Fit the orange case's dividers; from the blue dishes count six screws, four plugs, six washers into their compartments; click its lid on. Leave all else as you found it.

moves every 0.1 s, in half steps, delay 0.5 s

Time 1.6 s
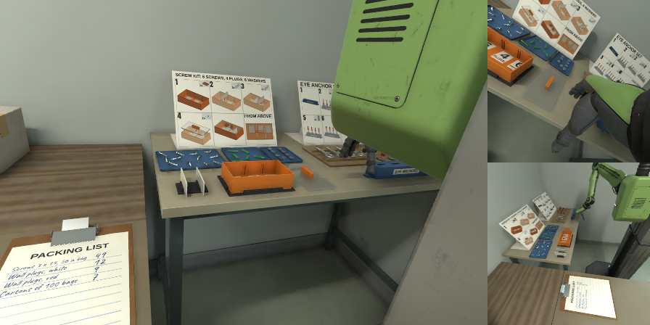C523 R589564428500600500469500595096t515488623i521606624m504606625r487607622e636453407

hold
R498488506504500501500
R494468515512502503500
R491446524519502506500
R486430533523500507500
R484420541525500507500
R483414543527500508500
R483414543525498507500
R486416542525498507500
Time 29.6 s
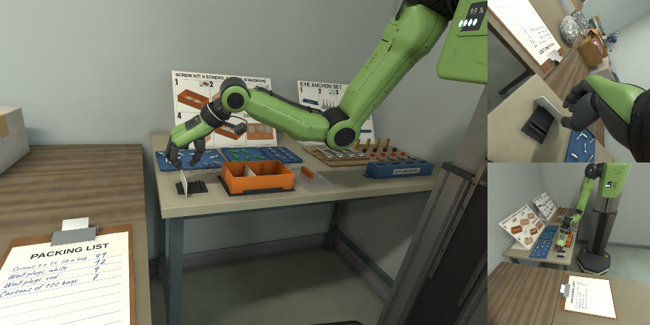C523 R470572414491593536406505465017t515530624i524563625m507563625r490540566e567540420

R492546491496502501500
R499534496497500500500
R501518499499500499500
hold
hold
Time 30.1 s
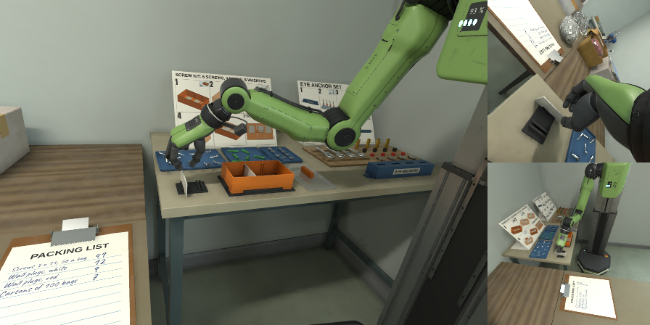C523 R470573413491593536406504465017t515530624i524563625m507563625r490540566e567540419

Rt500503500i500497500m500496500
Ri500496500m500495500
Rt500503500m500495500
Rt500503500i500496500m500495500
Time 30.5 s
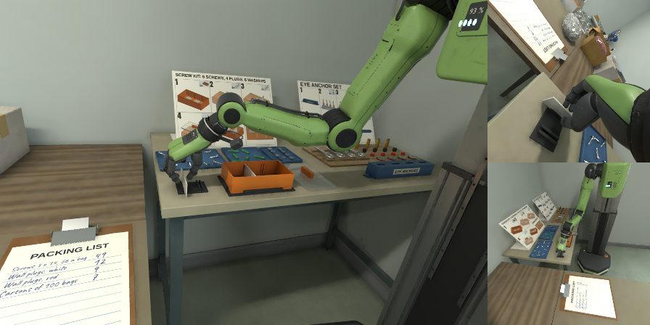C523 R469581412492594534406504466017t515530624i524563625m507563625r490540566e567540418

Ri500496500m500495500
Rt500503500i500496500m500495500
Rt500503500i500496500m500495500
Rt500503500i500496500
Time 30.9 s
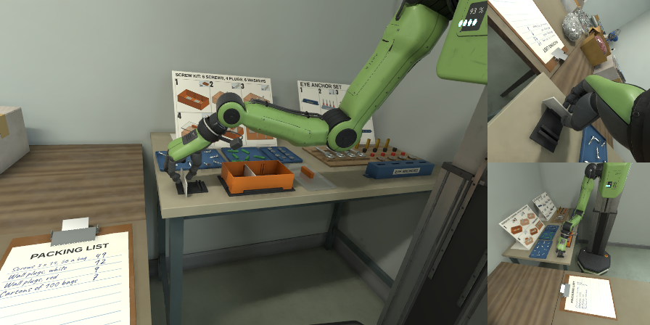C523 R469581412492594533406504466011t515533624i524560625m507559625r490540566e567540418

Rt500503500i500495500m500499500
Rt500503499i499499499m499498498
Rt501508497i499498498m499496497r500500498
Rt501512496i498497498m499493497r500500497
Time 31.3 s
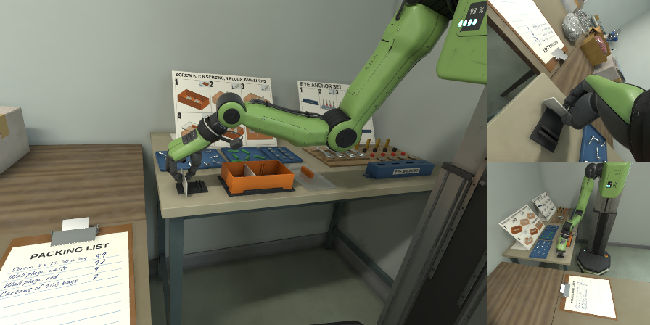C523 R469581412492594533406504466003t515536624i524555625m507553625r490540566e567540418

Rm500494497
Ri499496498r500500497
Rm499493497r500500497
Ri499496498
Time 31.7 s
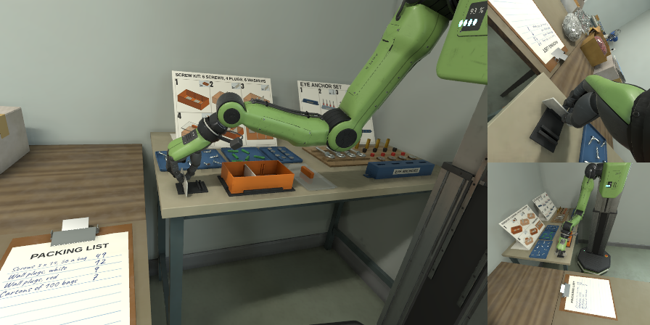C523 R469581412492594533406504466001t515537624i524553625m506552625r490540566e567540418

Ri499496499r500500497
R501498499
R503484500
R508466500500500503500r500501498
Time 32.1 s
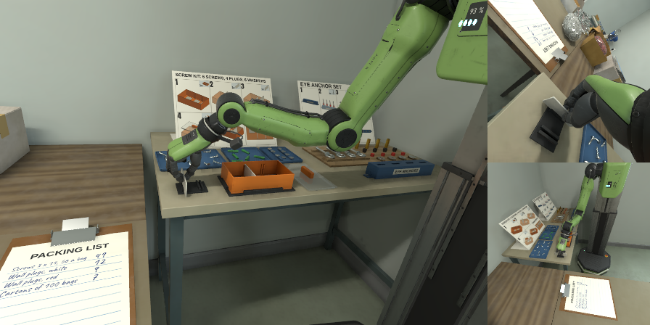C523 R469581412492594534406504466000t515538624i523553624m507552625r490540562e567540418

R528450509500502508500
R554446517497506514500
R576456529496510518500r500501499
R590472535493510518500
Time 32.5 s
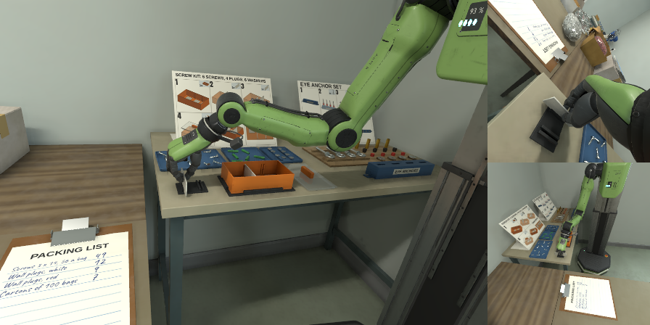C523 R469580412492594533406504466000t515538624i523553625m506552625r490540559e567540418

R596482537493508516500
R597486536493506513500t500510496r500501499
R597490536493504510500
R595492536494500506500
